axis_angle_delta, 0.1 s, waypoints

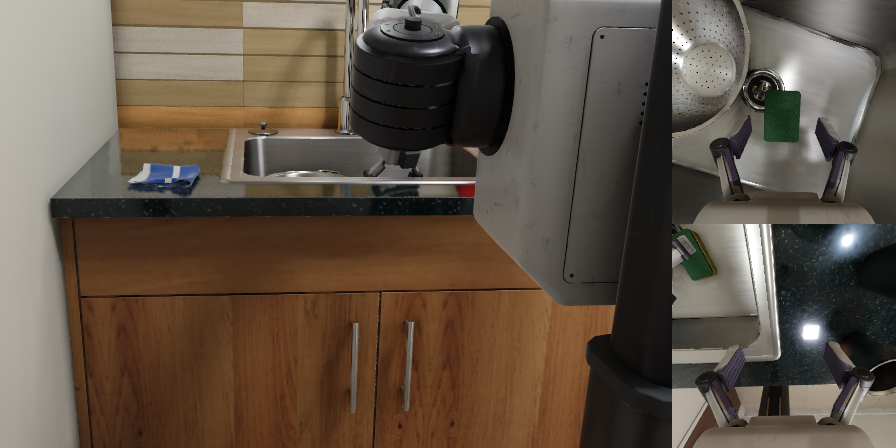R 661 -97 259, 0 0 -100, 0 -100 0, 96. L 785 124 99, 39 11 -91, 27 -96 0, 80. Camera -614 392 469, 95 -11 -30, -11 -99 3

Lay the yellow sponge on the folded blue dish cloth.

right position: -0.1 0.0 0.0
left position: 0.0 0.0 0.0; rotation: 0.65 0.08 -0.76 0.2
